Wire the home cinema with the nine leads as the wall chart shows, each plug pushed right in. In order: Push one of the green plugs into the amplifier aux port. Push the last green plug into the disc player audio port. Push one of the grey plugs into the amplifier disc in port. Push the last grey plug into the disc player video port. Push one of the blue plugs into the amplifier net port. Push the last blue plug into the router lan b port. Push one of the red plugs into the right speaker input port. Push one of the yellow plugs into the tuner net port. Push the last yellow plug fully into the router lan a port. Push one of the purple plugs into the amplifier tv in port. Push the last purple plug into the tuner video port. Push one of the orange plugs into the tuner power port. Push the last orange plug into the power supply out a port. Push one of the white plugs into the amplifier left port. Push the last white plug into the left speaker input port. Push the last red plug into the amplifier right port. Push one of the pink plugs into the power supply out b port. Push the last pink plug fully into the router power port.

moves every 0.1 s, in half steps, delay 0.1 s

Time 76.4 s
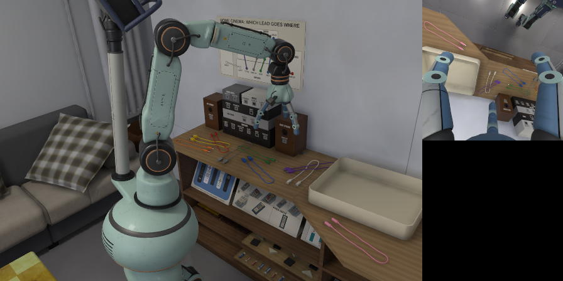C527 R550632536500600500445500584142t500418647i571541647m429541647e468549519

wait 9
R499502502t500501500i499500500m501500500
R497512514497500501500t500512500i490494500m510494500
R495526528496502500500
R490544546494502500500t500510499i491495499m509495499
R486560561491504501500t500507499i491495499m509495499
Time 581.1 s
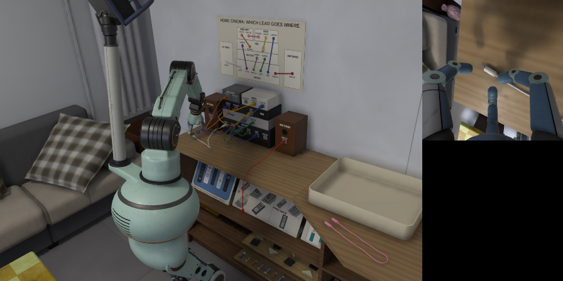C527 R459724717484596524552529420040t500453641i516509633m484509633e461611634

R500528500
R500518500
R500508500
hold
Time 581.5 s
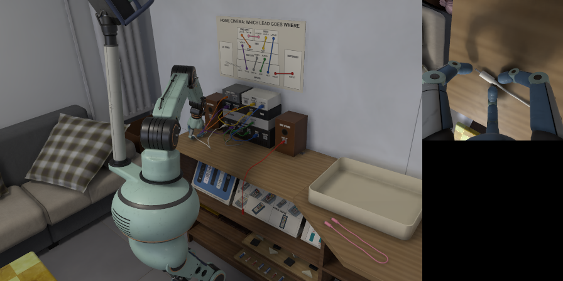C527 R459729717484596524554529421040t500453641i516509633m484509633e461614635

hold
Ri493496502m507496502
hold
R500502500i493496502m507496502
Ri493496501m508496500
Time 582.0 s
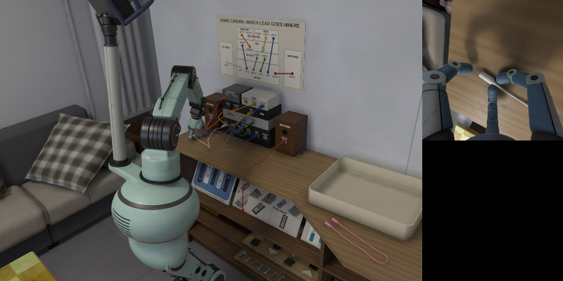C527 R459729717484596524554529421034t500453641i512507634m488507634e461614635

Ri493496501m508496500
Ri492496499m509496498
Ri491498498m510497497
Rt500499500
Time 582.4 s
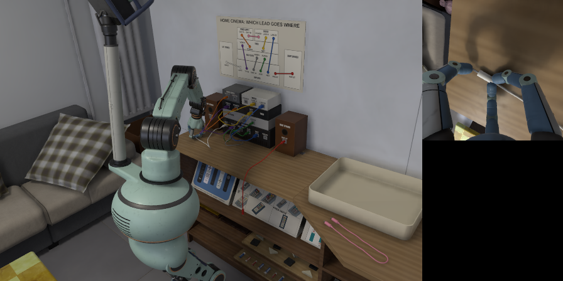C527 R459729717484596524554529421027t500453641i508502637m492503637e461614635

Rt500499501m509499496
hold
Rt500499501
Rt500498501
R499504502
R499492502
R499478502
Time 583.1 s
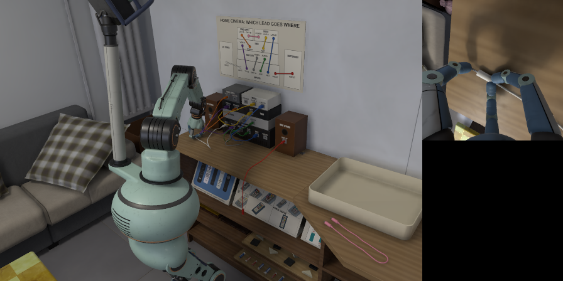C527 R459729717484596524554529421028t500450642i508502637m492502637e461614635

R499462502t500497502
R500454500t500496503
R501458498t500495503
R500468500t500494502
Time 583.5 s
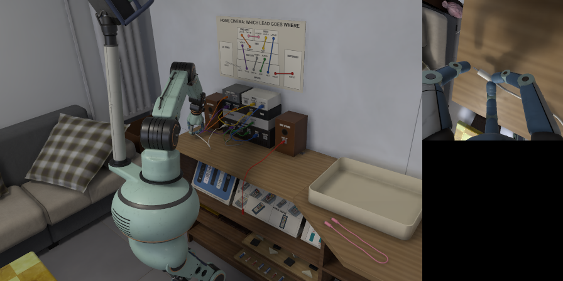C527 R459722717484596524554529421030t500447644i508502638m492502638e461609633

R500482500t500494501
hold
R500500500
hold
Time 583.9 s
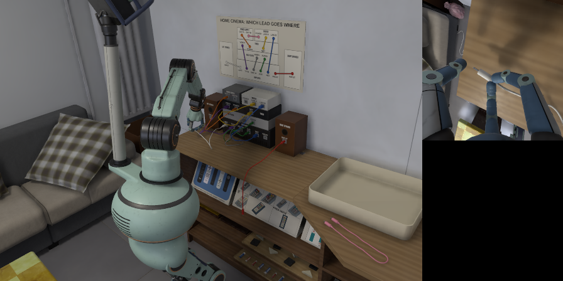C527 R459717717484596524554529421035t500440646i508502638m492502638e461606632

Rt500515500
Rt500521501
Rt500515503
Rt500513503
Rt500514501
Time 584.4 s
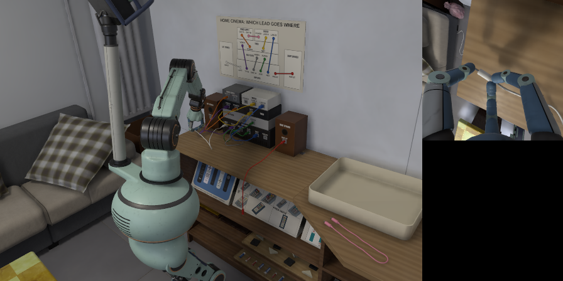C527 R459717717484596524554529421023t500458648i508502638m492502638e461606632

Rt500517499
Rt500519498
Rt500519497m509497494
hold
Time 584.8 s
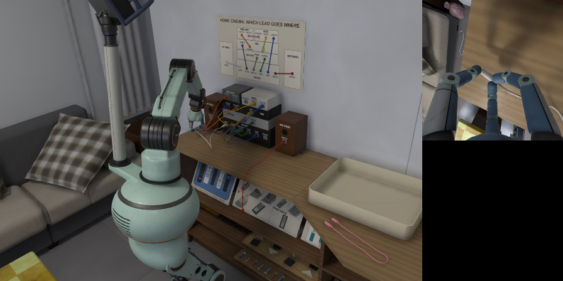C527 R459717717484596524554529421016t500469650i508504639m492505639e461606632

hold
Rt500504499i492498495m509497494
Rt500504500i491499496
Rt500502500i491499495m510498494
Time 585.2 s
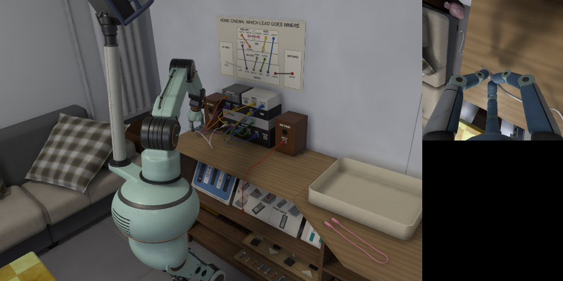C527 R459717717484596524554529421007t500483648i508504639m492504638e461606632

Rt500501500i491500495
Rt500499500
Rt500501496
Rt500502495
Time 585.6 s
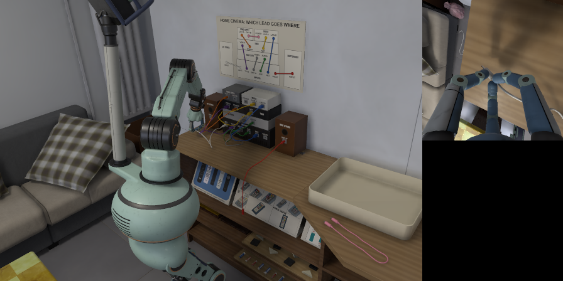C527 R459717717484596524554529421007t500483648i508504639m492504639e461606632

Rt500503494
Rt500504496
Rt500503500m510498494
Rt500503504
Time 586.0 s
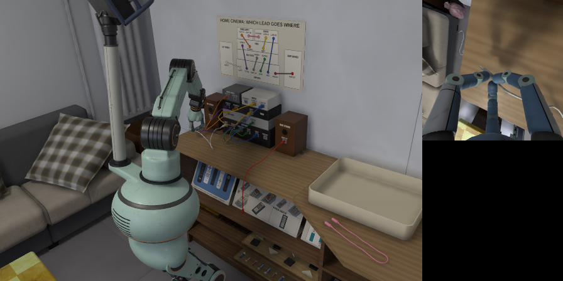C527 R459717717484596524554529421005t500486642i508504639m492505638e461606632

hold
hold
Rt500494502
Rt500492501
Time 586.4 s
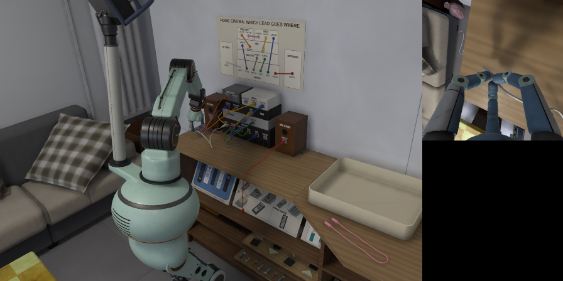C527 R459717717484596524554529421004t500488646i508505639m492505639e461606632

Rt500490500
Rt500494499
Rt500499498
Rt500504500
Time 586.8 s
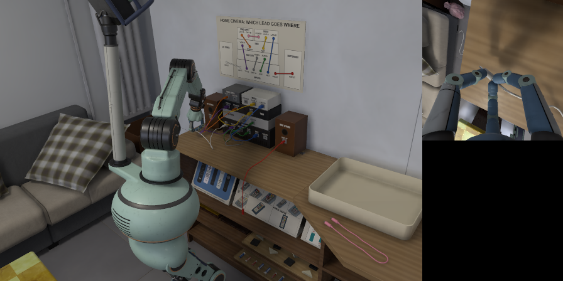C527 R459717717484596524554529421010t500478646i508505639m492505639e461606632

Rt500507501
Rt500507501
Rt500511500
Rt500513498
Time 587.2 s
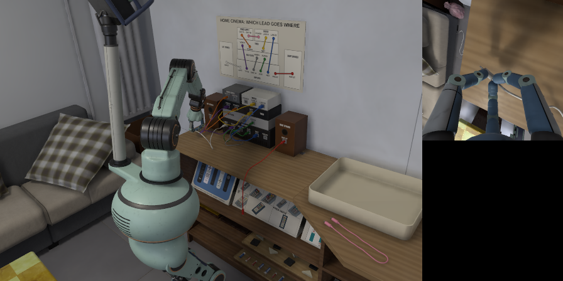C527 R459717717484596524554529421008t500483648i508505639m492505639e461606632

Rt500513496
Rt500509495
hold
hold
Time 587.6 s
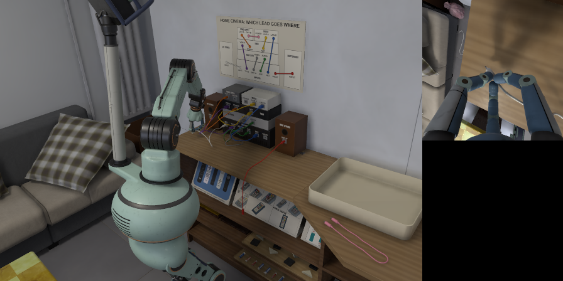C527 R459717717484596524554529421002t500493646i508506640m492507639e461606632

hold
hold
hold
hold
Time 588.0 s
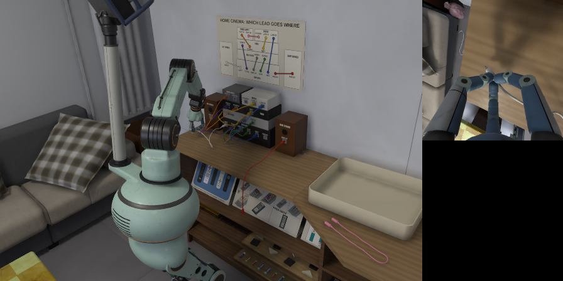C527 R459717717484596524554529421002t500494645i508506640m492507639e461606632

hold
hold
hold
hold
